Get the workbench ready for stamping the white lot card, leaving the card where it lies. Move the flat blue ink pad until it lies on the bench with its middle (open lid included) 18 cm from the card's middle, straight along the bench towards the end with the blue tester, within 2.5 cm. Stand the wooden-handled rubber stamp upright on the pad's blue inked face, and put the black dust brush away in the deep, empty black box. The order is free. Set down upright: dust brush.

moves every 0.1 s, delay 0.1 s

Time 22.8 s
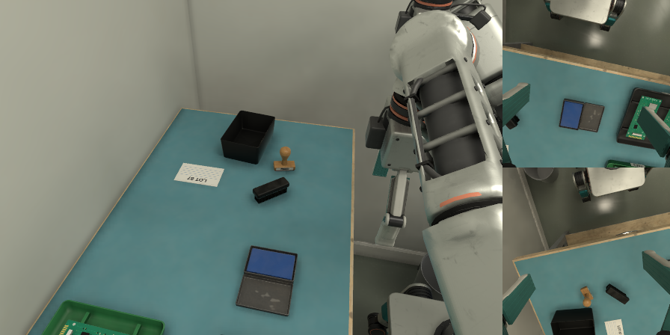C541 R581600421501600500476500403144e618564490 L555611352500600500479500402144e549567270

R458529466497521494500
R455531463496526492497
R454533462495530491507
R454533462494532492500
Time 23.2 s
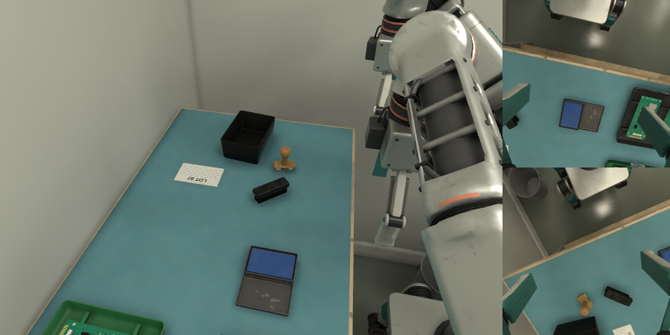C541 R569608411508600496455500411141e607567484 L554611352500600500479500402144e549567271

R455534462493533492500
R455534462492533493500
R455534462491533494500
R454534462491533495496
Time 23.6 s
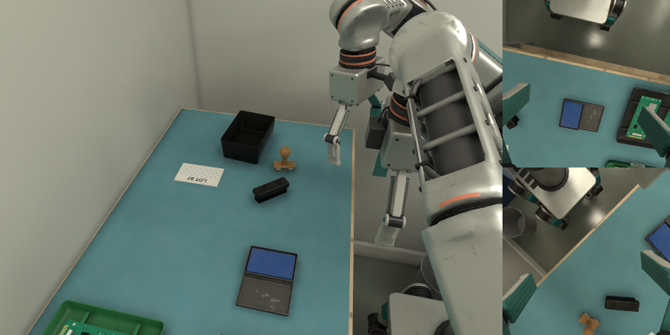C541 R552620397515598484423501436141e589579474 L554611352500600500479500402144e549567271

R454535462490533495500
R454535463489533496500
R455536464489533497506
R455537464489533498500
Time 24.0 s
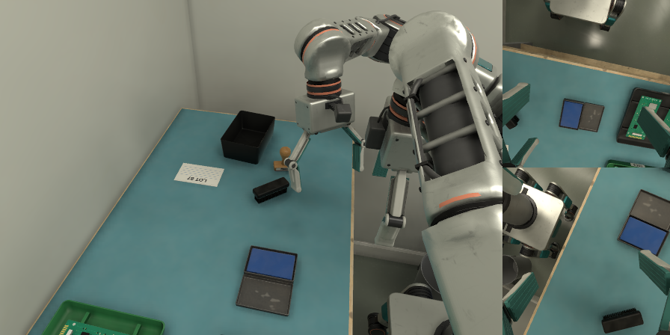C541 R539630386512595470407501464137e582588470 L554611352500600500479500402144e549567271

R455538464488533499500
R456540464488533500500
R457541467489531501500
R460542469491526502500
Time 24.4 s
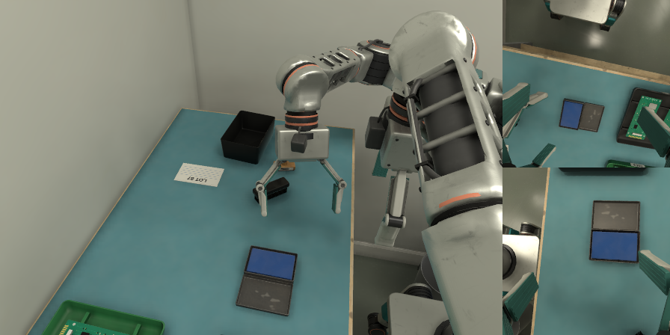C541 R523645373499590456400501504137e576606465 L554611352500600500479500402144e549567271

R467538474493519502500
R475532480
R484521488497506502500
R491512494
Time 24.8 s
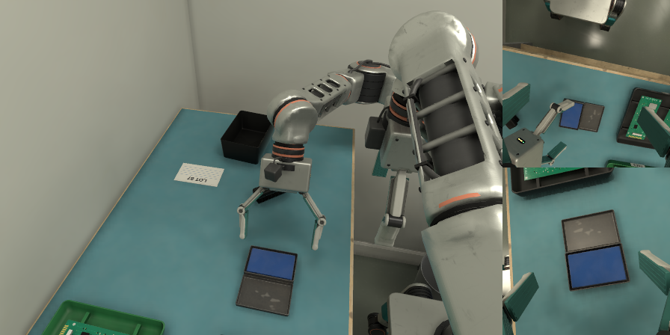C541 R514656366491587452402501520137e573614462 L554611352500600500479500402144e549567271

hold
hold
hold
hold
R499509498
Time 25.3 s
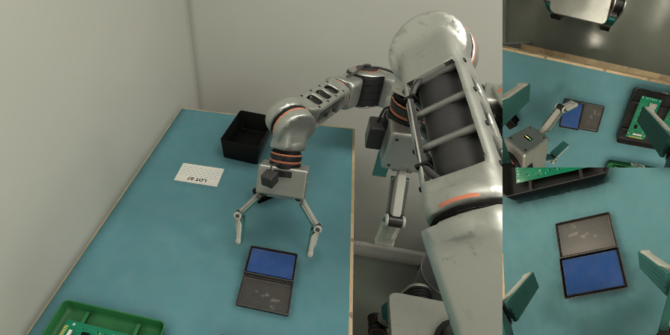C541 R513658365489586451402500522137e573616461 L554611352500600500479500402144e549567270

R498519496
R497530492
R497535491
R498532491
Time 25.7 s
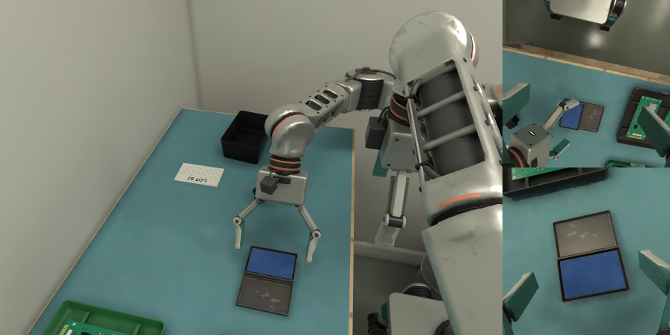C541 R512664364489586451402500522137e572620459 L554611352500600500479500402144e549567271

R499524493
hold
R499506498
hold
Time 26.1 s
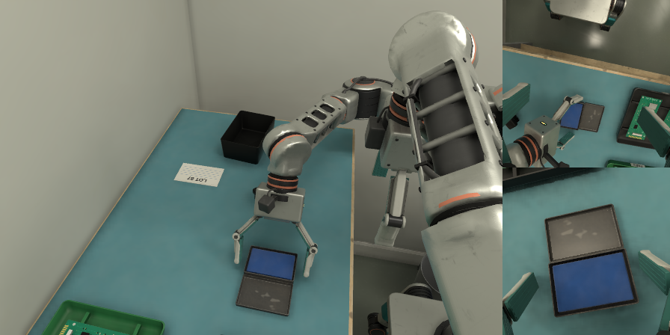C541 R512671362489586451402500522137e572624458 L554611352500600500479500402144e549567270

R500501500500500500461
hold
hold
hold
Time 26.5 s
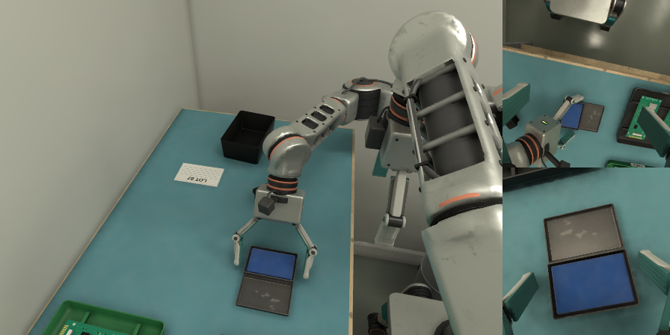C541 R511672361489586451402500522133e572624458 L554611352500600500479500402144e549567270

hold
hold
R500498500
R500489500
R500479500
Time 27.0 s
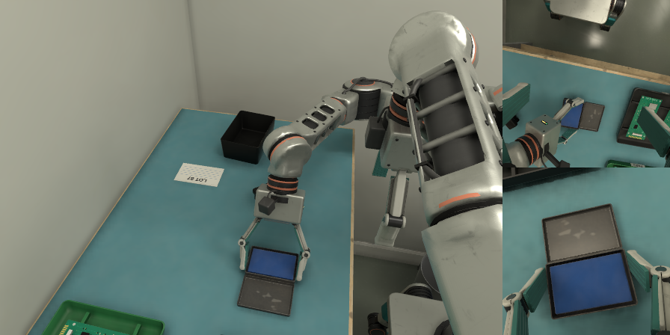C541 R512671362489586451402500522109e572623458 L554611352500600500479500402144e549567271

R500472500e498487497
R500472500
R500481500
hold
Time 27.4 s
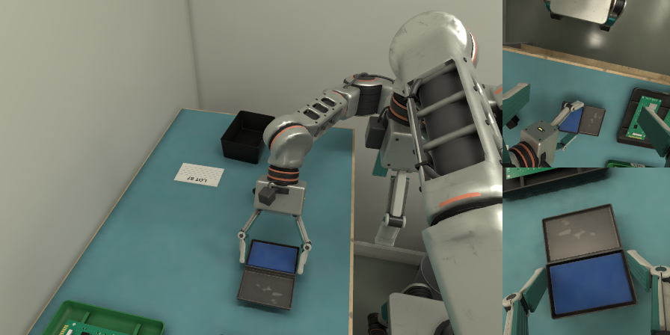C541 R511664361489586451402500522109e572620458 L554611352500600500479500402144e549567270

hold
hold
hold
R500499500
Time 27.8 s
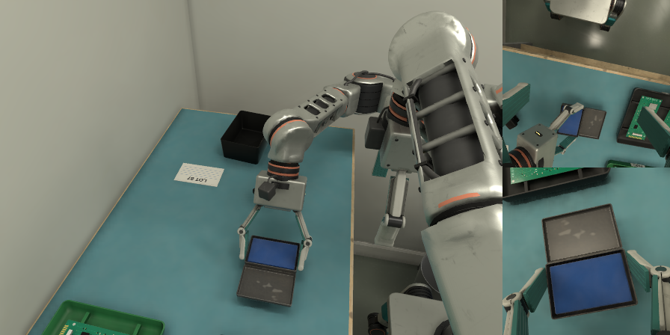C541 R511662361489586451402500522109e572619458 L554611352500600500479500402144e549567270

hold
R498499501
R492498506500501500500
R482497512500504500500
R470495521500512500500
R461494527500520500500
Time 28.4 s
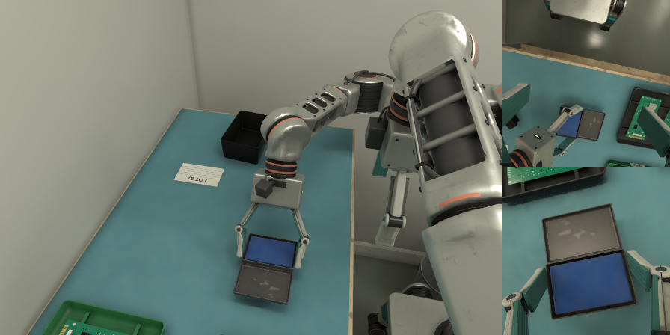C541 R508661364488586451403500524109e572618458 L554611352500600500479500402144e549567270

R456494532501527500500
R453495534501530501500
R452496534500531501500
R452497534500532501500
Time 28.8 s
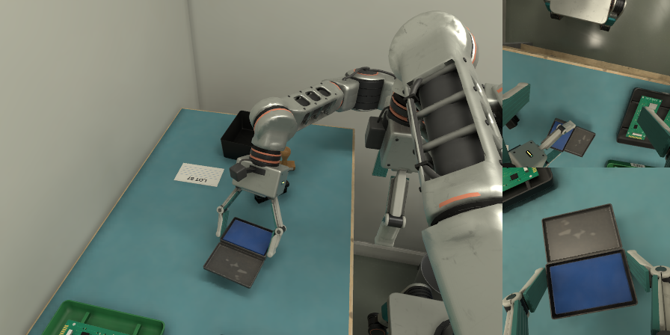C541 R496659373477587456412500547109e572616458 L554611352500600500479500402144e549567270

R452497534500532501500
R452498535501532501500
R453500535501532501500
R453503534501532501500
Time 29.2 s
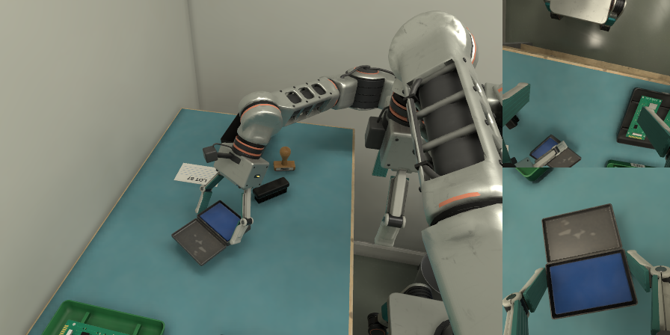C541 R478659385461587469438500578109e570614454 L554611352500600500479500402144e549567270

R453510534500529501500
R455517532500525501500
R465526526500516501500
R476530518501509501500
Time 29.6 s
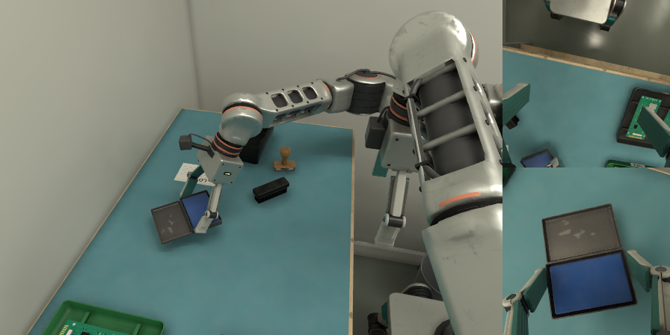C541 R465661395454587481463501593109e568614447 L554611352500600500479500402144e549567271

R488528509
R495522504
R499513500
R500507500
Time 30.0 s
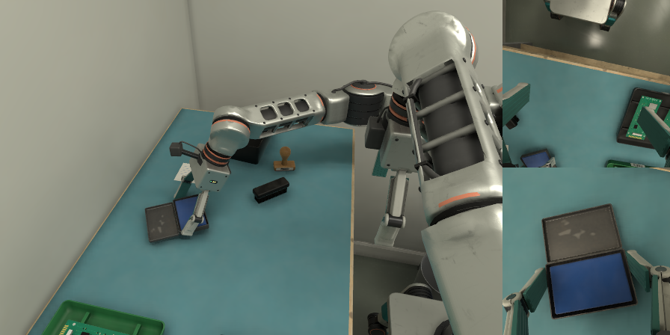C541 R458670400452587485470500595109e567618442 L554611352500600500479500402144e549567270

hold
hold
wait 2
R500501500500500499519
hold
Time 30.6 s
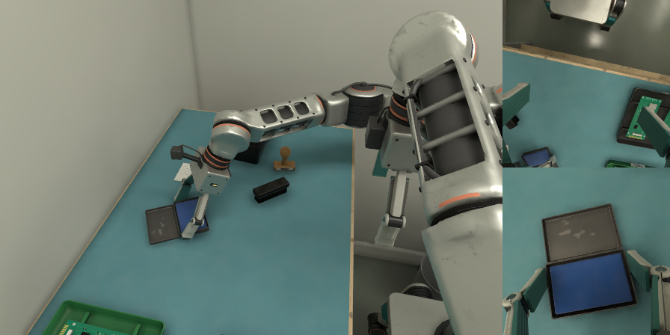C541 R458671400452586485470500595109e567619442 L554611352500600500479500402144e549567270

hold
hold
R500500500500500500500
R500499500
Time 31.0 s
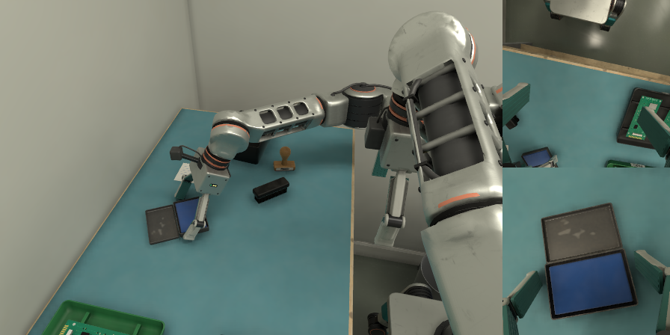C541 R458672400453587485470500595128e567619442 L554611352500600500479500402144e549567270

R501494500
R502484501
R509472503501499497486
R520461507503497491500
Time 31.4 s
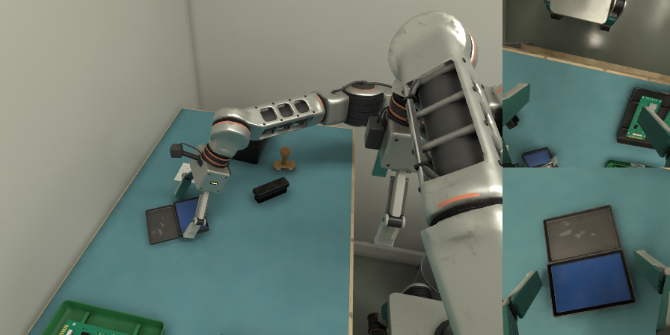C541 R459669400453587485470500595128e567618442 L554611352500600500479500402144e549567270

R535461513505496484467
R549469519508494478500
R559480523510493473477
R565488525511492471500
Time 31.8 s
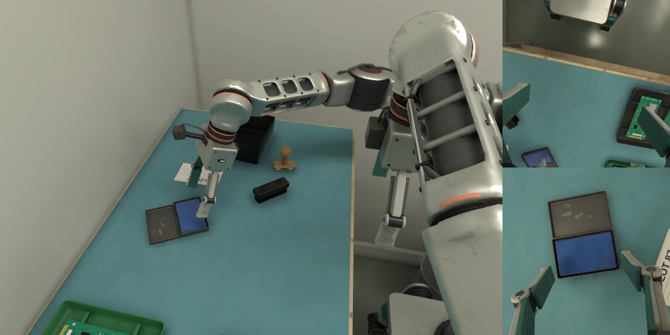C541 R473657405472596490464499593082e568605444 L554611352500600500479500402144e549567270

R567492526512492470477
R569493526513492470500
R567494526513493471494
R564495525512493473500e503484500
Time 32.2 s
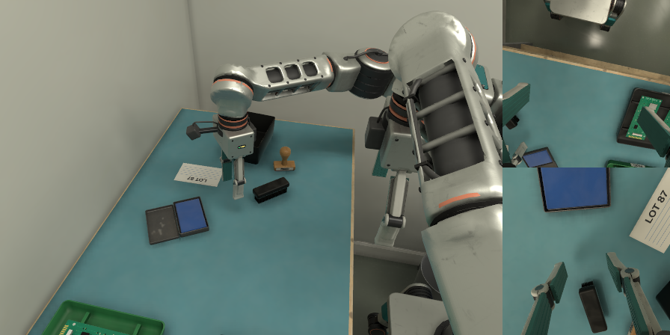C541 R494655413503600503456499590058e570596444 L554611352500600500479500402144e549567270

R555496522510495478500
R543497517507497485500
R529498511
R517498506502499496500
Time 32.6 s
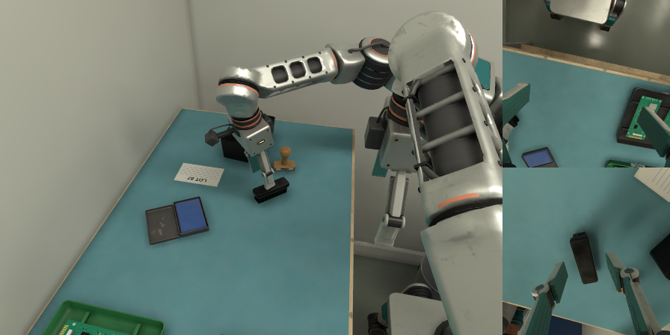C541 R509653419521597512452500588058e571593448 L554611352500600500479500402144e549567270

R508500503
hold
hold
hold
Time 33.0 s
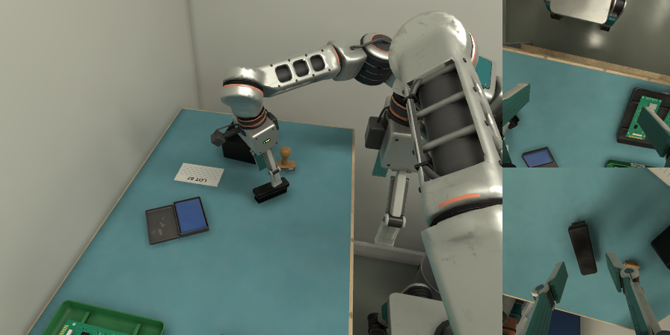C541 R511653420523597513451500587058e572592449 L554611352500600500479500402144e549567270

R502509499
R504519498
R506530499500501500500
R506534499
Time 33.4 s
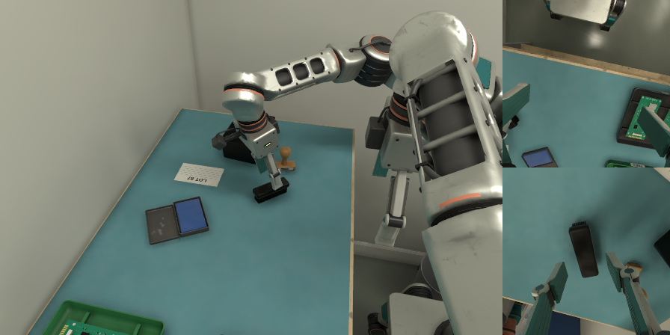C541 R512658420523596513451500587058e572595451 L554611352500600500479500402144e549567271

R505530500
R504523500
R502514501
hold
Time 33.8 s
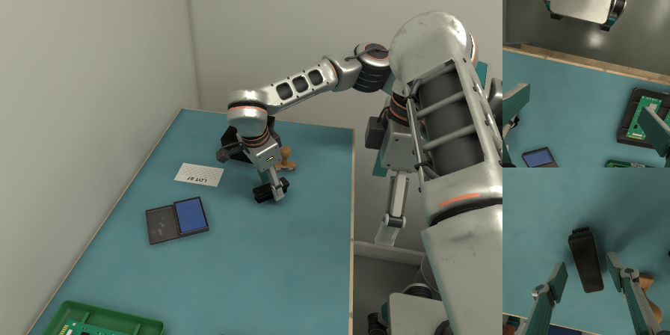C541 R514666420523596513452500588058e572599454 L554611352500600500479500402144e549567270

hold
R500500500500500500462
hold
hold
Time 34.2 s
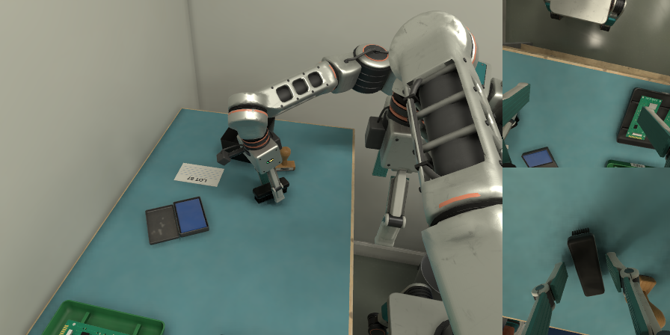C541 R514667420523596513452500588058e572600454 L554611352500600500479500402144e549567270

hold
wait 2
R500499500
R500490500
R500479500
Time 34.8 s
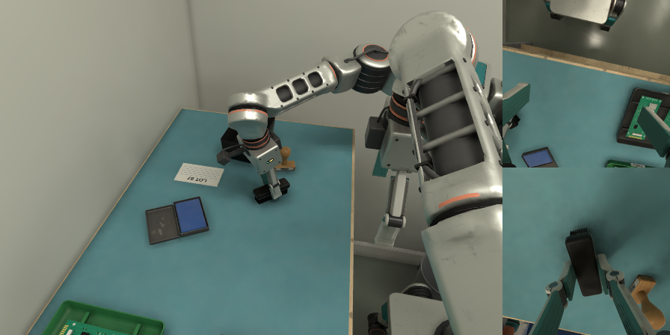C541 R514667420523596513452500588031e572600454 L554611352500600500479500402144e549567271

R500472500
R500473500
R500481500
hold
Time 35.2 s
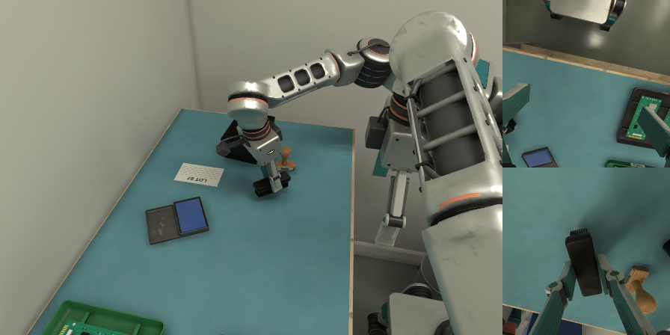C541 R514660420523597513452500588031e572595453 L554611352500600500479500402144e549567271

hold
hold
hold
hold
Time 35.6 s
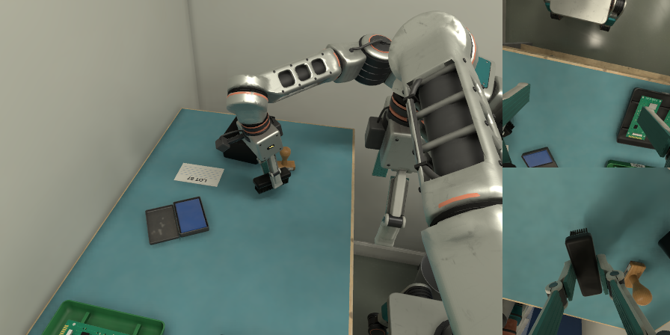C541 R514657420523596513452500588031e572594453 L554611352500600500479500402144e549567271

R498492508500498500500
R495483517500496500500
R491472531499490500500
R488465542500483500500
R486464552500478500500
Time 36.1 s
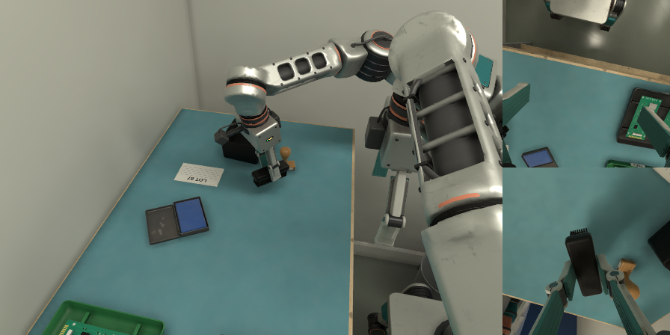C541 R512653425522597513448500585031e573591453 L554611352500600500479500402144e549567271

R484466558500475500500
R482473563500473500500
R481481566500473501500
R481489568501472501500
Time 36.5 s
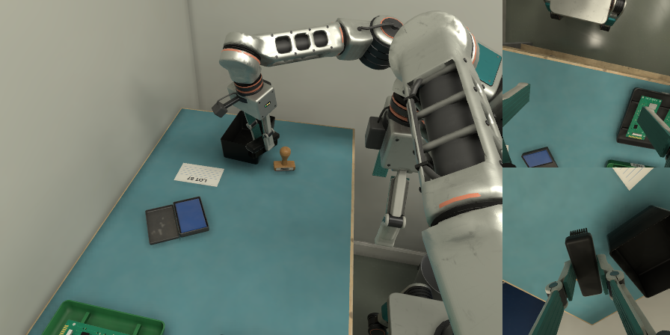C541 R507641445517597518425501566031e577583455 L554611352500600500479500402144e549567270

R481496568501473501500
R482508565501476500500
R484523558501480500500
R488542541501487500500
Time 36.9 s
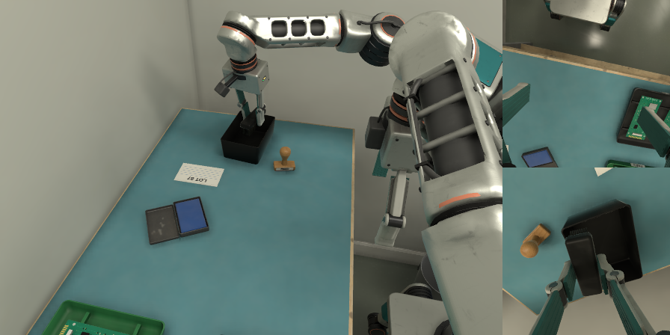C541 R501641467511597522409501541031e577586458 L554611352500600500479500402144e549567270

R493555523
R497558509
R499552502
R499539500e502522512
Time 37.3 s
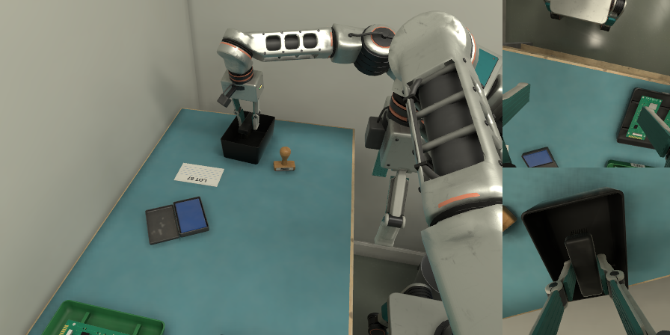C541 R498655475510597524406501534031e576593462 L554611352500600500479500402144e549567270

R500527500
R500516499
hold
hold
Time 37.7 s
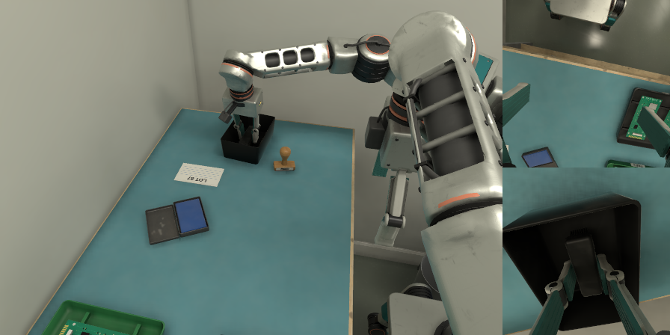C541 R498666475509597524406500534031e576599465 L554611352500600500479500402144e549567271

hold
hold
R500502500499500500514
hold
hold
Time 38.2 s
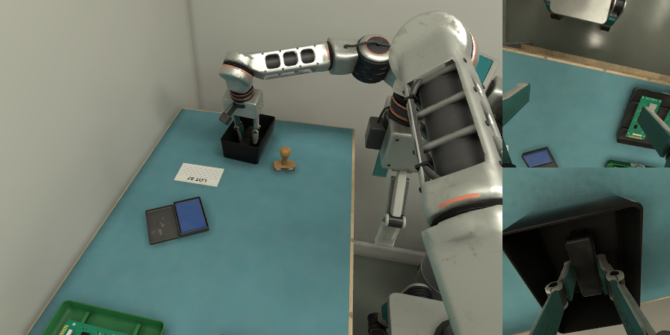C541 R498666475509597524406500534031e576599465 L554611352500600500479500402144e549567271

hold
R500499501500500500500
hold
R500494500
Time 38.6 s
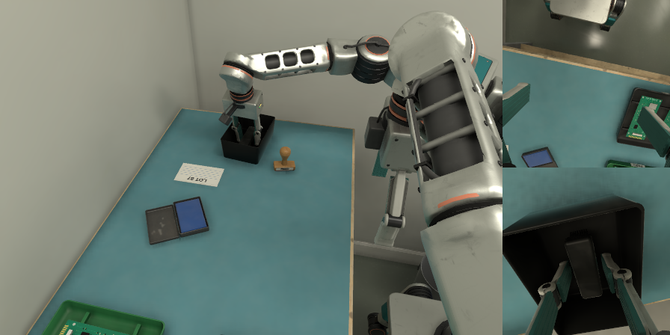C541 R498667475509597524406500533045e577599466 L554611352500600500479500402144e549567271

R500484500
R501469498
R504454495501500500500
R512451485503502499509
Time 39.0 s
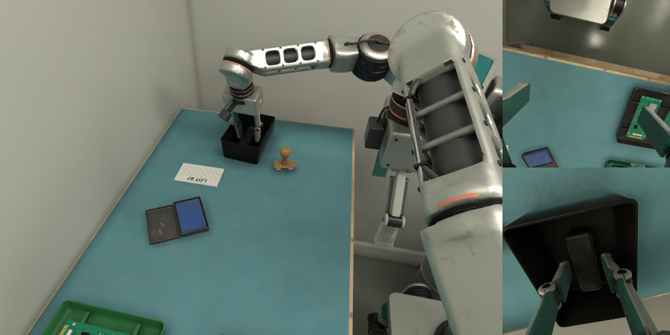C541 R498661475509597524406500533045e577595465 L554611352500600500479500402144e549567271

R523458471507504497500
R534471459511506495516
R540484451513507494500
R542492449513508493505
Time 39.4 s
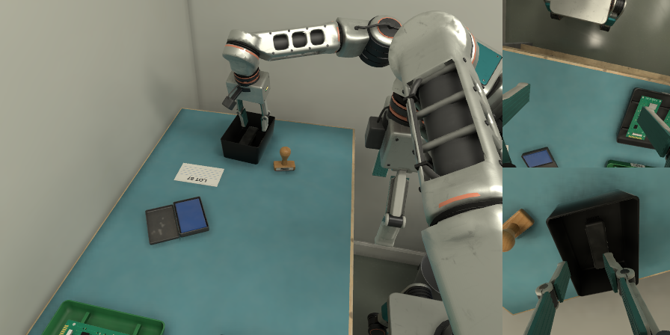C541 R504648467511595530407500536059e580586464 L554611352500600500479500402144e549567271

R541497449512508493500
R536499456510506494500
R529500465507504496500
R520501477
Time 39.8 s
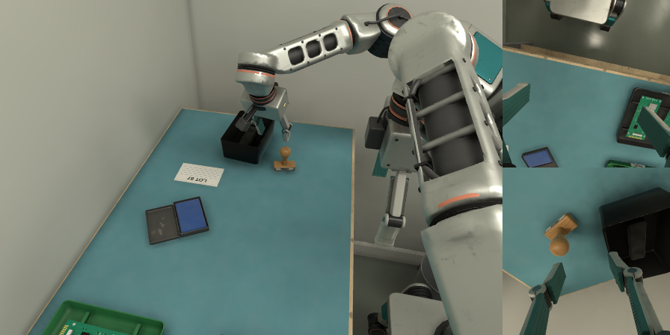C541 R517646451520589541410500544064e580579459 L554611352500600500479500402144e549567271

R511501488
R504500495500501499500
R501500498
hold
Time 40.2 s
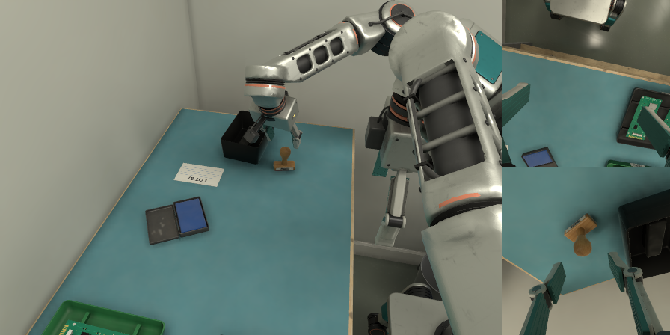C541 R522646446522587544411500545064e580578458 L554611352500600500479500402144e549567271

hold
R503510501e498509507
R506521503
R508532506
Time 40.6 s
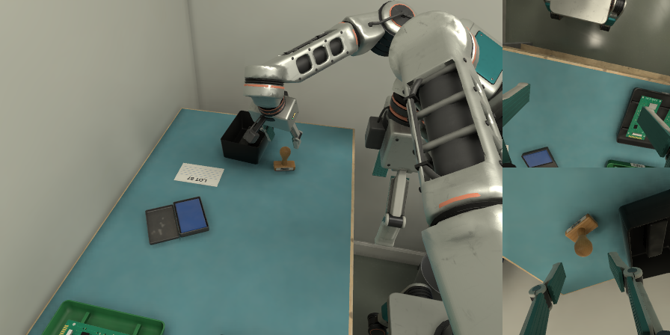C541 R522647445523587544411500546064e580578458 L554611352500600500479500402144e549567271

R508537508501501500500
R506532507
R504525505
R502514504500500500500
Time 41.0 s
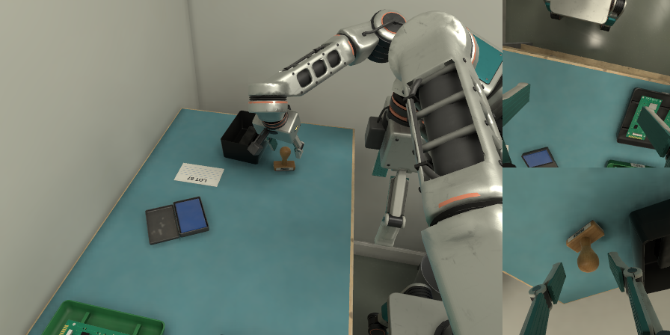C541 R525658448523586544411500546064e579586463 L554611352500600500479500402144e549567270

hold
hold
R500501500500500500460
R500500500500500500460
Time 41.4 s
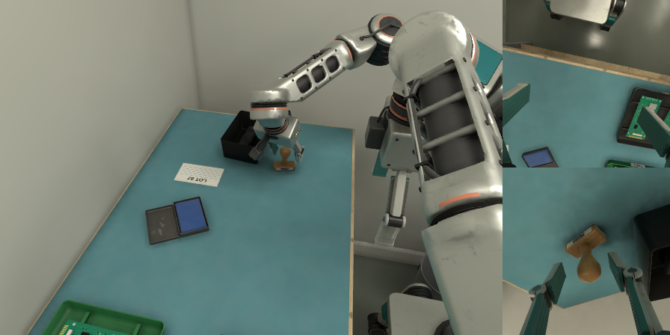C541 R525661448523587544411500546064e579587464 L554611352500600500479500402144e549567270

R500500500500500500460
R500500500500500500463
hold
hold
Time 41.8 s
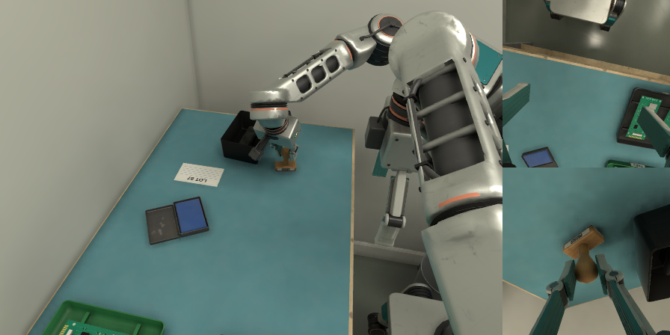C541 R525661448523587544411500546029e579587464 L554611352500600500479500402144e549567270

R500498500
R500489500
R500479500
R500472500
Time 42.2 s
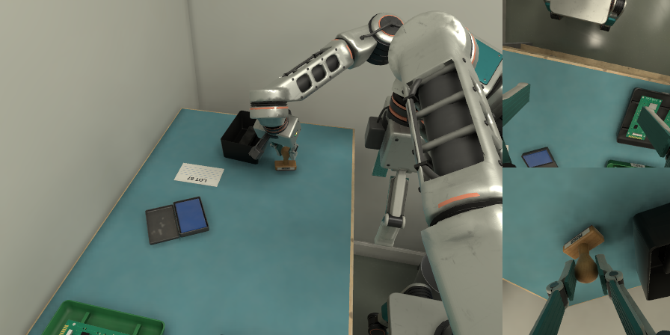C541 R525658448523587544411500546029e580585464 L554611352500600500479500402144e549567270

R500473500
R500481500
hold
hold
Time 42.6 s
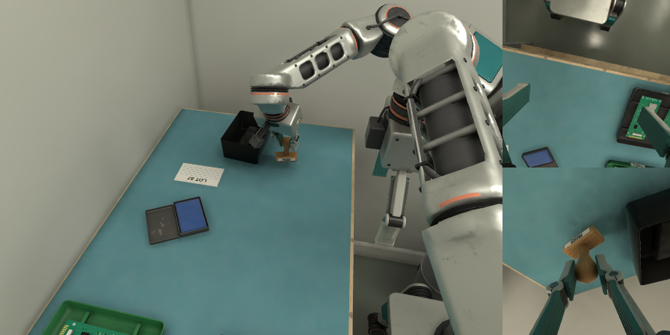C541 R525651448523587544411500546029e581580462 L554611352500600500479500402144e549567270

hold
hold
hold
R499488499
R498474498
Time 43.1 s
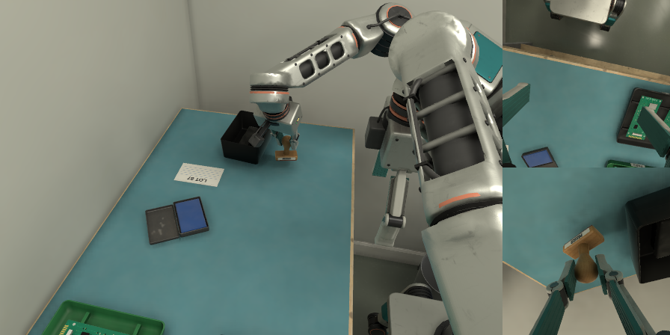C541 R525650448523586544411500546029e581580462 L554611352500600500479500402144e549567270

R491458493500497500500
R483451486500492500500
R472461477500483500500
R464476472500475500500
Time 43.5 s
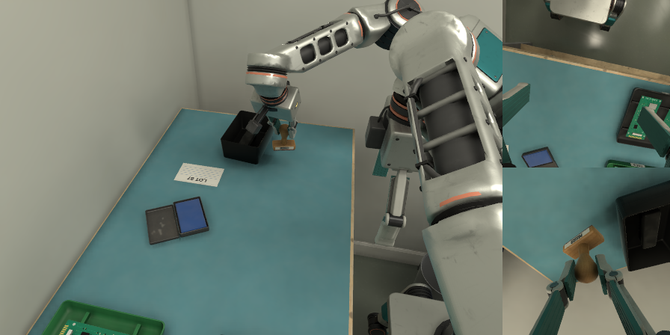C541 R521637445520587546408500539029e582572454 L554611352500600500479500402144e549567271

R460490469501468500500e489502471
R459497469501465500500
R459499469500464501500
R459500469500464501500
